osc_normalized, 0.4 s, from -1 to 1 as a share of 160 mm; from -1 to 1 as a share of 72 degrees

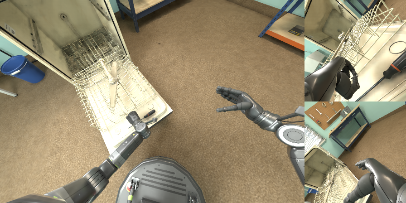R 561 -191 375, 10 97 -24, 98 -14 -15, 96, tips 15 -12 123, 21 106 124, 4 106 125, -13 107 122, -28 104 102. L 487 271 67, 5 37 -93, -74 -61 -28, 0, tips 17 -39 105, 19 -52 107, 7 -44 65, -10 -42 57, -22 -41 52. Camera 328 18 800, 39 17 -91, 18 -98 -11

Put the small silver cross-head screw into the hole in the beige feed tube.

[0.000, 0.000, 0.000, 0.000, 0.000, 0.000, -1.00, 0.000, 0.000, 0.000, 0.000, 0.000, 0.000, 0.000, 0.000, 0.000, 0.000, 0.000, 0.000, 0.000, 0.000, 0.000, -0.025, -0.030, 0.322, -0.053, -0.038, 0.000, 1.00, 0.000, 0.000, 0.000, 0.000, 0.000, 0.000, 0.000, 0.000, 0.000, 0.000, 0.000, 0.000, 0.000, 0.000, 0.000]
